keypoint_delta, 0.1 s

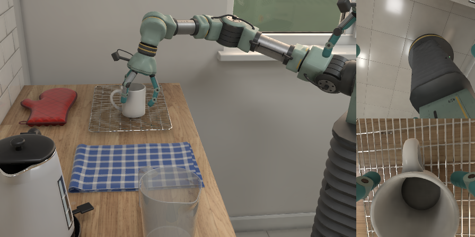R -132 507 1236, -27 95 -14, 42 25 87, 98, tips 0 -57 146, 49 28 147, -50 29 146. L 398 237 822, 0 100 0, -79 0 61, 142, tips 0 82 147, 71 -41 147, -71 -41 147. Camera 1494, 1 42 91, 100 -3 0

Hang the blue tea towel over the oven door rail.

R500500500498498496502501504t500498500i502501500m500500500 L500500500500500500500500500
